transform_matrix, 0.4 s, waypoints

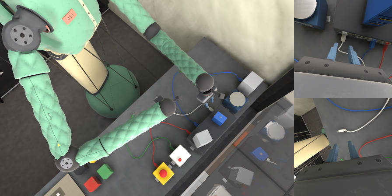R 642 -139 133, -27 25 -93, 88 -33 -35, 31. L 877 -11 101, 32 -11 -94, -34 -94 0, 33. Base. Camera 825 -440 1336, -22 24 -95, 89 44 -9
right matrix: 0.391 0.879 -0.273 0.642 0.912 -0.328 0.247 -0.139 0.128 -0.346 -0.930 0.133; gripper: 0.031
left matrix: 0.886 -0.336 0.319 0.877 -0.317 -0.942 -0.113 -0.011 0.338 -0.001 -0.941 0.101; gripper: 0.033
base: 0.000 0.000 0.000

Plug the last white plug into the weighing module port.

right matrix: -0.025 0.966 -0.257 0.627 0.995 0.049 0.088 -0.124 0.098 -0.254 -0.962 0.116
left matrix: 0.886 -0.336 0.319 0.877 -0.316 -0.942 -0.113 -0.011 0.338 -0.001 -0.941 0.102
